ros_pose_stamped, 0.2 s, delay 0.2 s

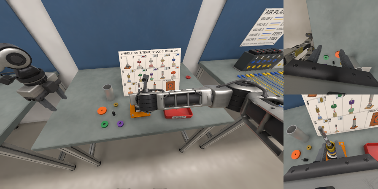R 478 12 131, 75 16 -64, 21 -98 1, 27. L 388 371 181, 0 0 -100, 99 -10 0, 58. Base. Head 0 46. Camera 120 0 508, 70 0 -72, 0 -100 0
right_pose: {position: {x: 0.4783, y: 0.0125, z: 0.1314}, orientation: {x: -0.901, y: -0.096, z: -0.421, w: 0.041}}
right_gripper: {position: 0.0268}
left_pose: {position: {x: 0.3878, y: 0.3710, z: 0.1806}, orientation: {x: -0.742, y: -0.670, z: -0.001, w: 0.001}}
left_gripper: {position: 0.0577}
base: {forward: 0.0000, left: 0.0000, turn_left: 0.000}
head: {pan: -0.001, tilt: 0.802}

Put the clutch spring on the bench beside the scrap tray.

right_pose: {position: {x: 0.4777, y: 0.0124, z: 0.1524}, orientation: {x: -0.902, y: -0.093, z: -0.420, w: 0.043}}
right_gripper: {position: 0.0138}
left_pose: {position: {x: 0.3877, y: 0.3707, z: 0.1807}, orientation: {x: -0.742, y: -0.670, z: -0.001, w: 0.001}}
head: {pan: -0.002, tilt: 0.801}
